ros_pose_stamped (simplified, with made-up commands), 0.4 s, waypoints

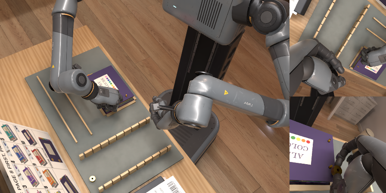R 441 -101 52, -2 1 -100, -72 70 2, 5, tips 17 30 107, 25 59 109, 6 44 66, -13 41 58. L 432 85 257, -50 -79 -36, -34 -20 92, 5, tips 17 -36 124, 24 -58 124, 6 -58 124, -14 -58 121. Camera 903 357 1091, -47 -31 -83, -63 77 6
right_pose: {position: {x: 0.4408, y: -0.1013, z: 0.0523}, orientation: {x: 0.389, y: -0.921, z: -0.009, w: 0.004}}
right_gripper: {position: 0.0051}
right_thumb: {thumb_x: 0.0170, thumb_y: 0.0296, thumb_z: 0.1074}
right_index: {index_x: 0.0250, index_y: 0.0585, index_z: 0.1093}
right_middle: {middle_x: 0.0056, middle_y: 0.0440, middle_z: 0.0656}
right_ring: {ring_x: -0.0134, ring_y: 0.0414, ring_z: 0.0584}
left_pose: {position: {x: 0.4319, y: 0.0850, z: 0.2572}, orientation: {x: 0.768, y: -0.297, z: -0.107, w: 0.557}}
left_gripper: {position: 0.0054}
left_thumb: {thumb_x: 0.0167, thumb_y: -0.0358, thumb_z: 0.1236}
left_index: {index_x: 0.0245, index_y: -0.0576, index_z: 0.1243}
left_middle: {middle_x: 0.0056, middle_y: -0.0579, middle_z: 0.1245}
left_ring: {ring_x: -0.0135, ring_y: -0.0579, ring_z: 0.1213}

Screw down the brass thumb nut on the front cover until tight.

right_pose: {position: {x: 0.4304, y: -0.1039, z: 0.0547}, orientation: {x: 0.388, y: -0.922, z: -0.009, w: 0.004}}
right_gripper: {position: 0.0000}
right_thumb: {thumb_x: 0.0176, thumb_y: 0.0336, thumb_z: 0.1060}
right_index: {index_x: 0.0250, index_y: 0.0538, index_z: 0.1070}
right_middle: {middle_x: 0.0056, middle_y: 0.0440, middle_z: 0.0655}
right_ring: {ring_x: -0.0133, ring_y: 0.0415, ring_z: 0.0583}
left_pose: {position: {x: 0.4320, y: 0.0849, z: 0.2573}, orientation: {x: 0.768, y: -0.297, z: -0.107, w: 0.557}}
left_thumb: {thumb_x: 0.0173, thumb_y: -0.0364, thumb_z: 0.1232}
left_index: {index_x: 0.0243, index_y: -0.0570, index_z: 0.1245}
left_middle: {middle_x: 0.0056, middle_y: -0.0580, middle_z: 0.1245}
left_ring: {ring_x: -0.0139, ring_y: -0.0578, ring_z: 0.1213}
